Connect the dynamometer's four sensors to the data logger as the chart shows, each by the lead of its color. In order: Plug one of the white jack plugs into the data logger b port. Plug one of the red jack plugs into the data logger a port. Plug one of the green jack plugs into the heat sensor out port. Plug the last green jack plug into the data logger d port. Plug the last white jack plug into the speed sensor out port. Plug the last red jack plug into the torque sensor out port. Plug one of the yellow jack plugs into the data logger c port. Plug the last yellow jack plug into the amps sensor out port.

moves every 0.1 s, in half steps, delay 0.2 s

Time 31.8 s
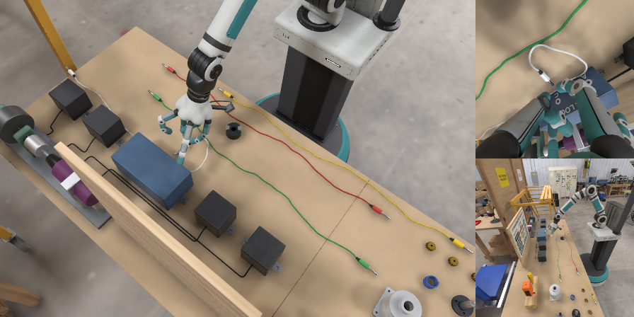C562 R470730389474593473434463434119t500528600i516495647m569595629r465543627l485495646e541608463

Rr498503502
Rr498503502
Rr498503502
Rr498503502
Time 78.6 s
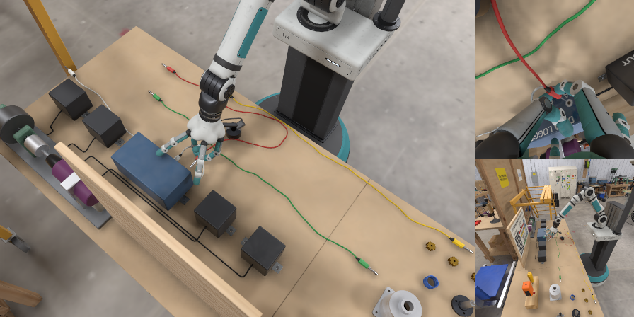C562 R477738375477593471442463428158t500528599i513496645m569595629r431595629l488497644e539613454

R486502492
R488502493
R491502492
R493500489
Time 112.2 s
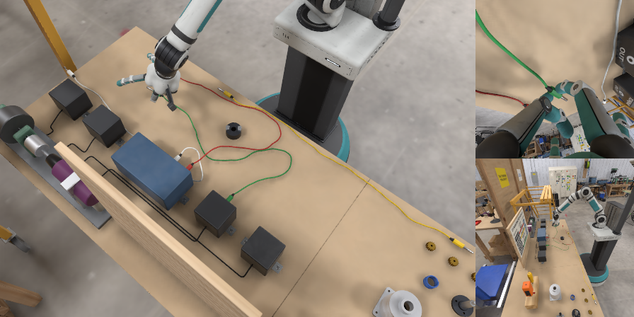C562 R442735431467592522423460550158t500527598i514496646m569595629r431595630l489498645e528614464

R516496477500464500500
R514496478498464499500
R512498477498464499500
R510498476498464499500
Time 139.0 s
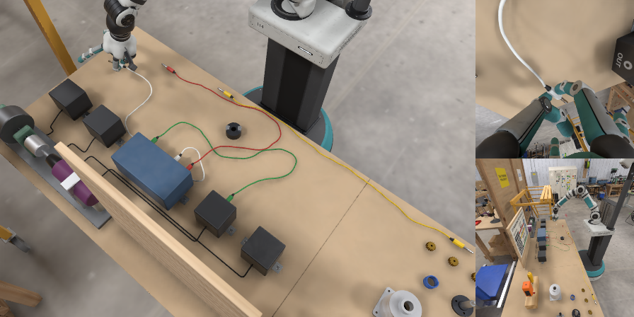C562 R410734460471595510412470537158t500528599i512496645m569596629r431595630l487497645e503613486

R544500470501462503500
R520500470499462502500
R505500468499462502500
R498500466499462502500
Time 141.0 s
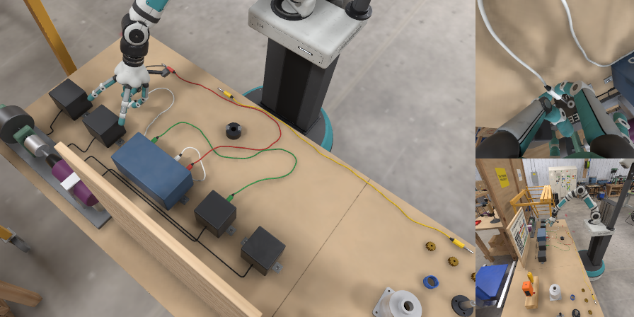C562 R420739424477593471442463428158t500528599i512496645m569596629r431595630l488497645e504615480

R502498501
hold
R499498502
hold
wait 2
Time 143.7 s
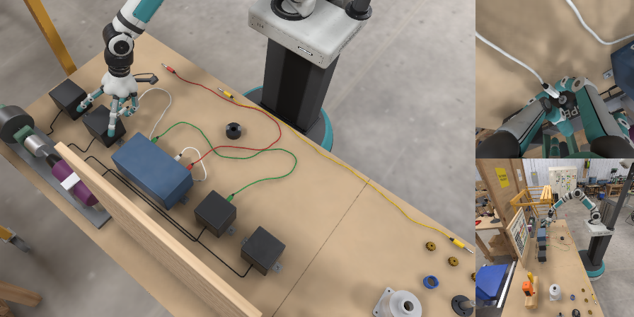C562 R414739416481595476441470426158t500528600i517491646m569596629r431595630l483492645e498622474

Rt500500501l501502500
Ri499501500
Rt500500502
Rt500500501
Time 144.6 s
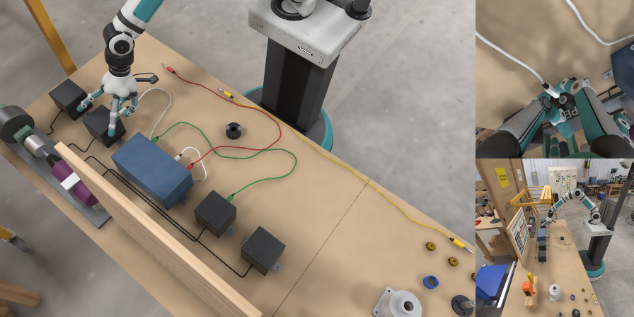C562 R414739416481595476441469426158t500527597i515494647m569596629r431595630l484495646e498622475

R521500527491500506500t500500502
R513500517495500504500
R505500508t500500499
hold
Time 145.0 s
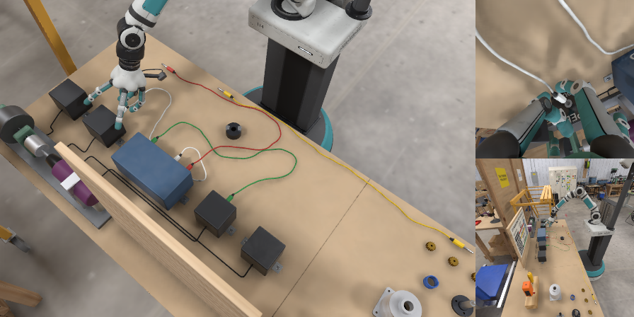C562 R418739421476593471442463428158t500528599i515495647m569596629r431595630l484495646e502617478

hold
Rt500500501i495502500l506502500
Ri492503497l508503497
Rt500500502i491504496l509503496
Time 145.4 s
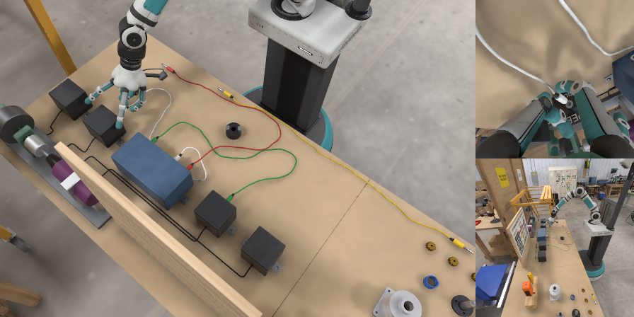C562 R418739421476593471442463428158t500528598i515495647m569596629r431595630l485495646e502617479

Rt500500501i490504495l510503495
Rt500500499i490503495l510503495
Ri490503494
hold
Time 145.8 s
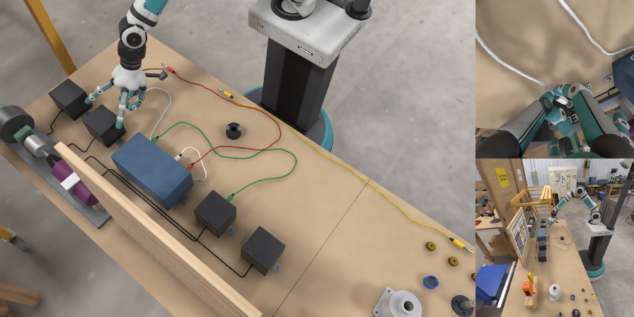C562 R418739422476593471442463428158t500528599i509498645m569596629r431595630l491498645e502617479

Rl510501494
Rt500500501
Rt500500502
Rt500500501
hold
R500498500
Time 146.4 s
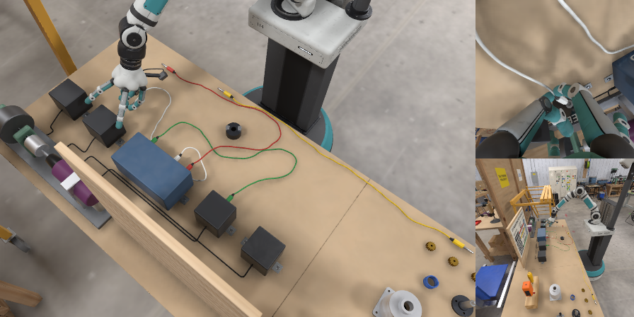C562 R418739422476593471442463428158t500528600i508498645m569596629r431595630l491499645e502617479

R497494493
R491492488
R489492484
R487492483
R487490483
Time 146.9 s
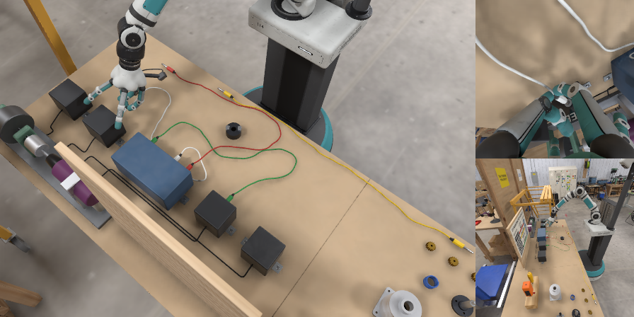C562 R418739420476593471441463428158t500528600i509496645m569596629r431595630l491497645e502617478

R485488482
R484490481t500500498
R485494482
R484494481t500500499i491509493l510509493
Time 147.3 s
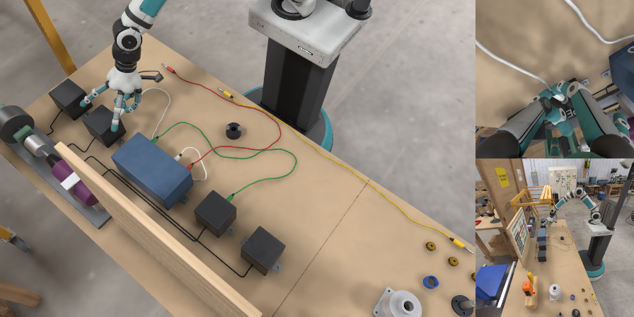C562 R416738417477593471441463428158t500528600i509493646m569596629r431595630l491492646e501619477

R484494481t500500501i491510493
R486492484t500500502
R492494490
R498498499
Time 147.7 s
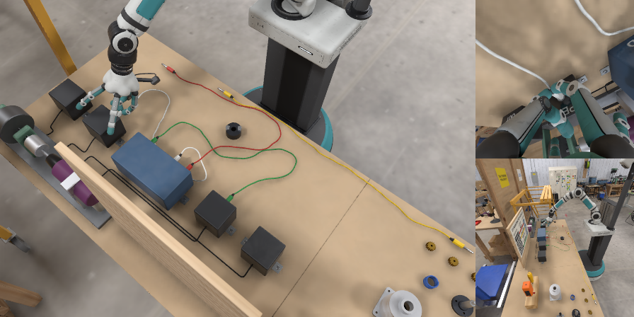C562 R413738415477593472441464428158t500528599i509490646m569596629r431595630l491490646e499621475

R505500508
R509502512
R512502514
R509500512i491504494l510503494
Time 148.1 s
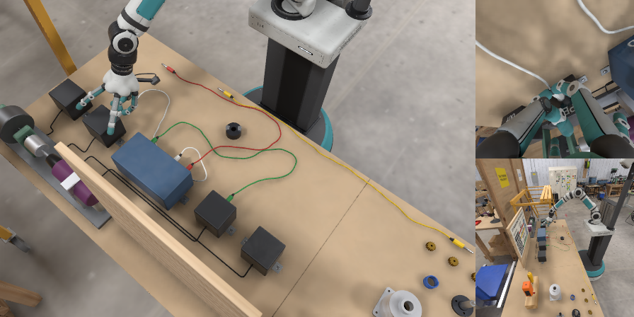C562 R414738415477593472441463428158t500528600i509494645m569596629r431595630l491494645e500620476

Ri492500495l510499494
Ri493498496l509498495
Rt500500498i495499498l504498498
Ri506498501l494498501
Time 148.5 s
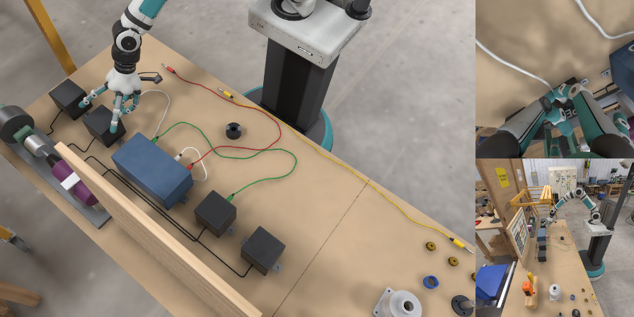C562 R415738417476593471442462428158t500528600i507499643m569596629r431595630l494499643e500619477

hold
Ri506498500l494499500
Rt500500501i506498500l494498500
Rt500500502i505498502l494498502
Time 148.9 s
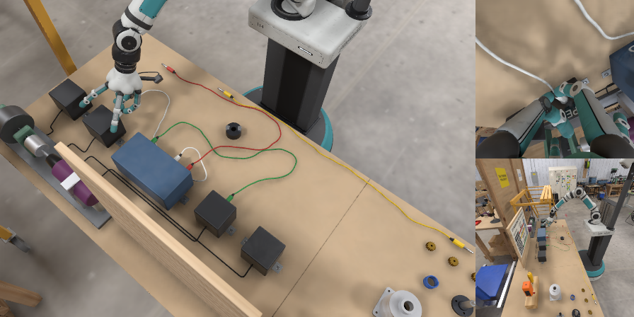C562 R415738417476593471442463428158t500528598i511498643m569596629r431595630l490497643e501619477

Ri503498503l496498503
Rt500500499i500499502l499499502
Ri500499502l500499502
hold
hold
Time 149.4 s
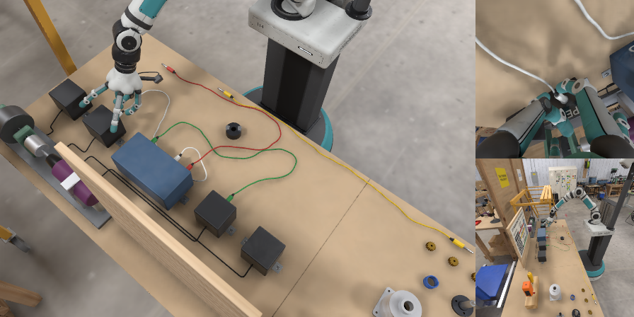C562 R415738417476593471442463428158t500528599i516496646m569596629r431595630l484495646e501619477

R506478509t500500501
R512462514500502500500t500500502
R518462520500512500500
R521476522500524500500t500500499
R522484525500532500500
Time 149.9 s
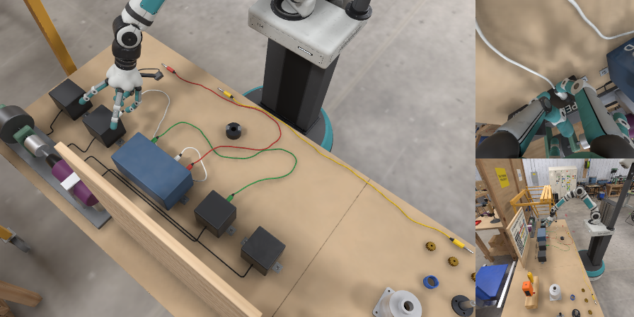C562 R416734419476593471441462428158t500528599i516495647m569596629r431595630l484495647e503616478

R523490528500536500500
R524492533500536500500
R525494536500538500500t500500501
R528494543500538500500t500500502
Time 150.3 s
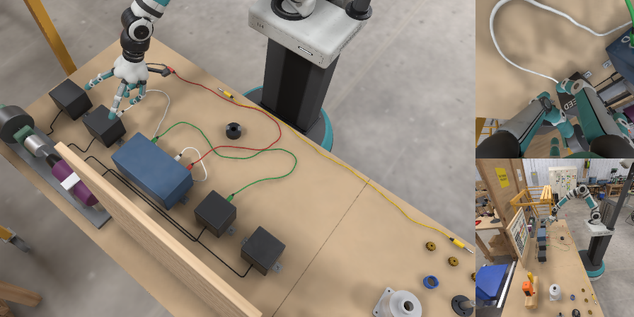C562 R421731424470593477427462443158t500528598i516495647m569596629r431595630l484495647e509611481

R528494545502538501500t500500501
R529496548502538501500t500499499
R527500547500538500500t500499498
R526500546499538502500t500500499
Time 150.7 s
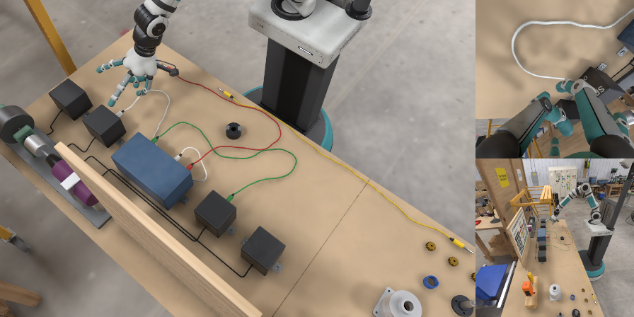C562 R426730433465592486414462465158t500528600i516495647m569596629r431595630l484495647e515607484

R527500544500538500500
R526500542500538500500t500500501
R524500541500538500500t500500502
R523500542502540501500t500500501
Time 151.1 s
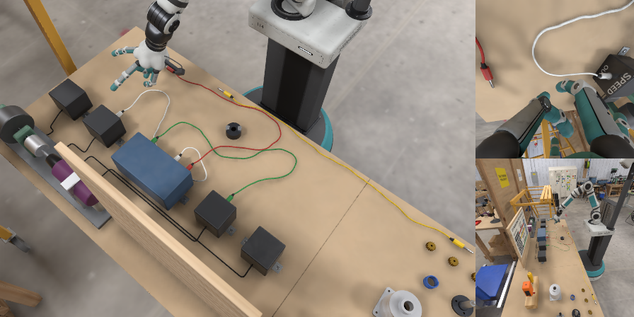C562 R432730443462592496408461490158t500528598i516495647m569596629r431595630l484495647e520605487

R523502542502538501500t500500498
R524504541500538500500
R524506541500538500500t500500499
R523508540500538500500
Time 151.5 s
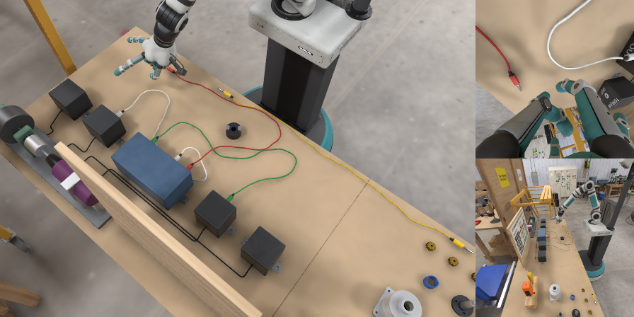C562 R437731451461592507409461516158t500528599i516495647m569596629r431595630l484495647e523603488

R523510540500538500500t500500502
R523510540500536500500
R520510536502534501500
R517510529502528501500t500500498
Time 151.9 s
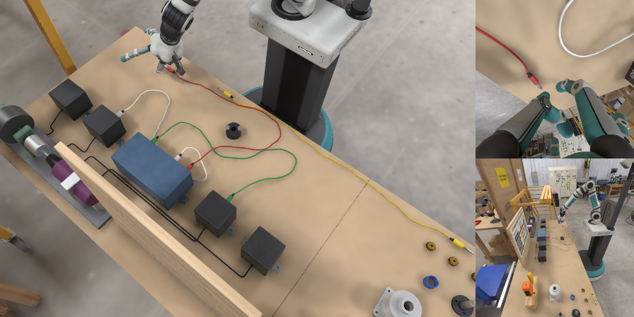C562 R442732460465592518418461541158t500528598i516495647m569596629r431595630l484495647e524603489

R511508521500520500500
R506502513t500500499
Rt500500501
hold
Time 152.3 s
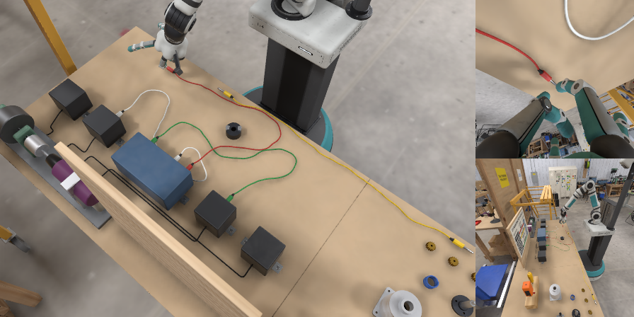C562 R446735466469592525428460557158t500528598i516495647m569596629r431595630l484495647e524603489

Rt500500502
hold
Rt500500499
R503512502t500500498
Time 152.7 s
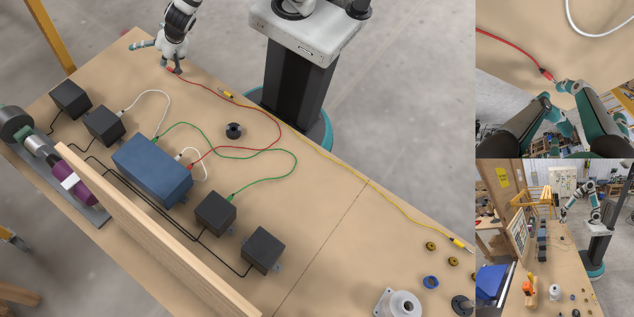C562 R446735467469592525428460558158t500528600i516495647m569596629r431595630l484495647e524603489

R506532501
R508542502
R505538503t500500501
R505532503t500500502
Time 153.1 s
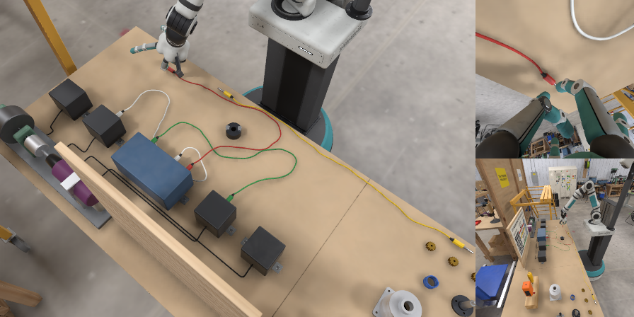C562 R447739467469592525428460558158t500528598i516495647m569596629r431595630l484495647e522604488

R503528502t500500501
R501520503t500500499
R501510503t500500498
R501504503500498500500
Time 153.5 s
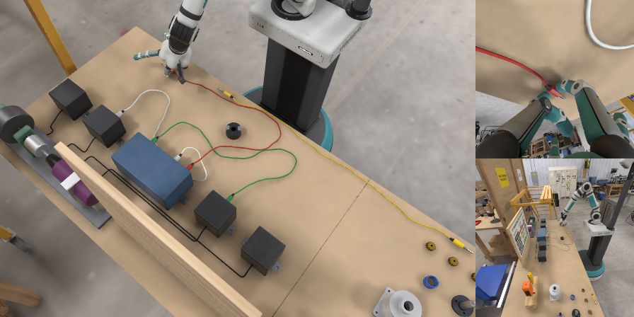C562 R447746467469592525428460558158t500528599i515496646m569596629r431595630l485495646e517607484

Rt500500501i500497501
Ri500496501l499497501
Rt500500502i489501495l510502495
Ri489502494l511502494
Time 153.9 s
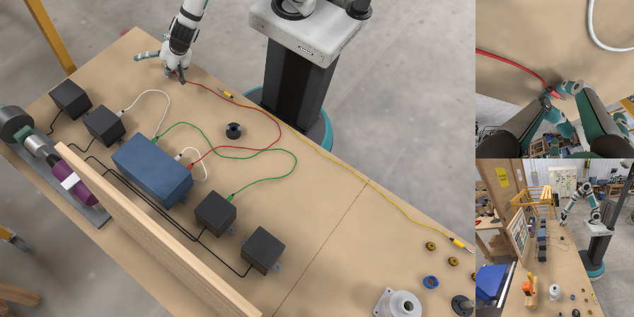C562 R447746467469592525428460557158t500528599i515496646m569596629r431595630l485496646e517607484

Rt500500498i492502495l509502495
Ri494500497l508500496
hold
Rt500500501l507499497
hold
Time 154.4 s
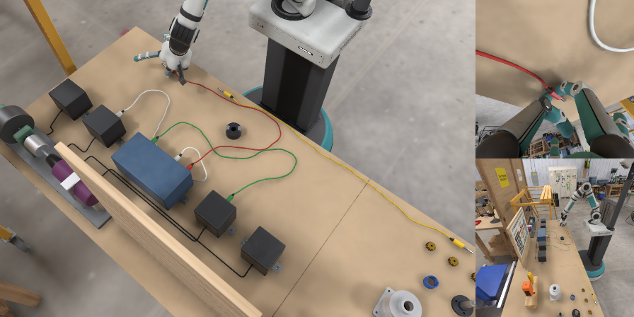C562 R447747467469592525428460557158t500528597i512497645m569596629r431595630l487497645e517607484

hold
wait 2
R499484502
R496466502
R491454504
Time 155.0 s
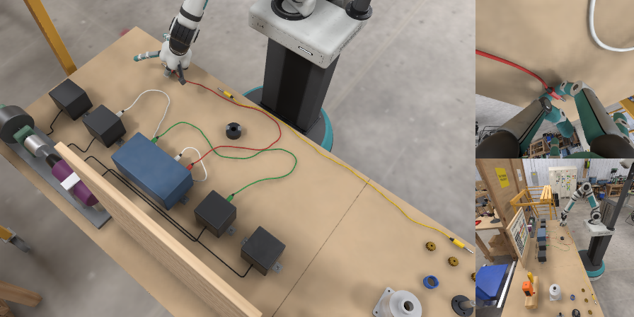C562 R447747467469592525428460557158t500528599i512497645m569596629r431595630l487497645e517606484

R486452503
R482458503
R482468503
R488482504
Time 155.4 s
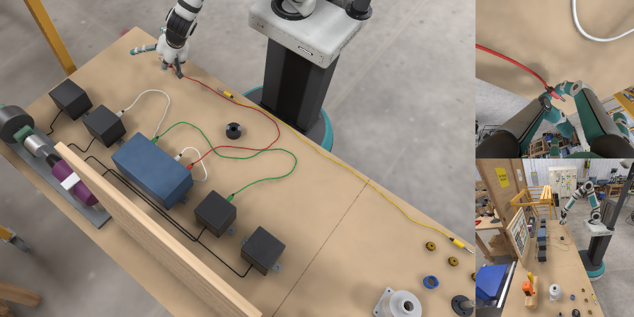C562 R445737467469592525428460557158t500528599i512497645m569596629r431595630l487496645e522604488

hold
hold
hold
R487498502500492500500
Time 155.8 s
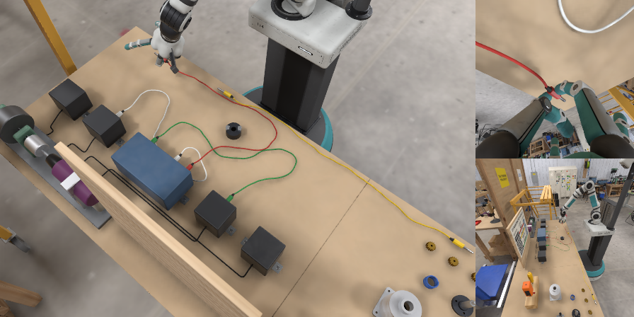C562 R443734468469592525428460557158t500528599i512497645m569596629r431595630l487496645e522603489

R470498503500484500500
R455498505500476500500
R445498506500470500500
R439498507500466500500
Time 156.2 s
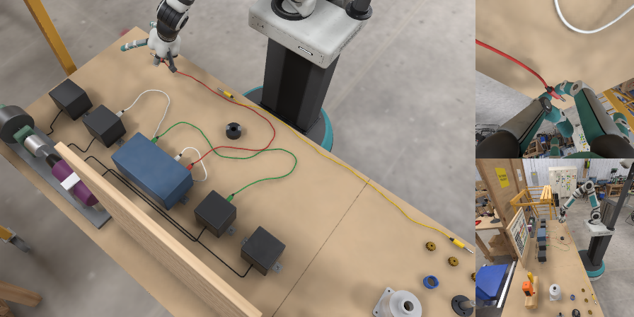C562 R439734468467592522424460551158t500528599i512497645m569596629r431595630l487496645e521604489

R436496508500464500500
R436496508499464502500
R436496508499466502500
R438496506500466500500
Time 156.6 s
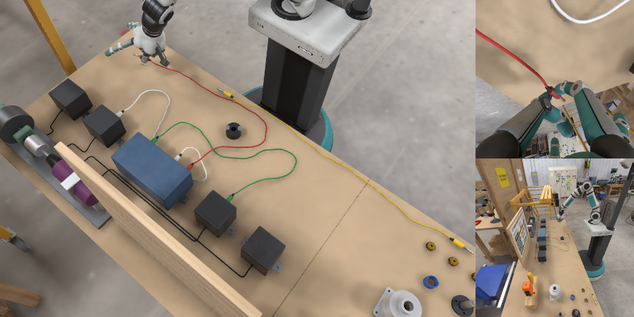C562 R425734469463592514413461530158t500528599i512497645m569596629r431595630l487496645e516606490

R438496506500464500500
R439496507500464500500
R438496509500464500500
R438496506500464500500
